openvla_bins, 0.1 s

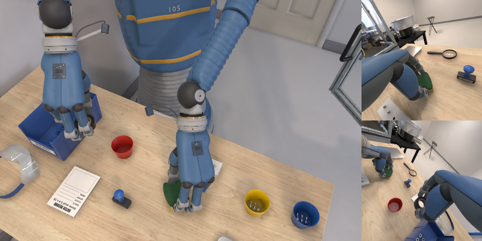R -291 2 894, 0 61 79, 4 79 -61, 51, tips 27 33 198, 42 108 200, 11 112 199, -19 69 90. L -10 224 924, -24 70 67, -35 -71 61, 61, tips 27 -33 199, 42 -120 200, 11 -120 200, -18 -65 103. Camera 1761, 0 -61 -79

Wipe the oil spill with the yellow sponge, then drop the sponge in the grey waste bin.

128 128 128 128 128 128 61 128 128 128 128 128 128 128 128 128 128 128 128 133 127 129 128 128 128 77 128 128 128 128 128 128 128 128 128 128 128 128
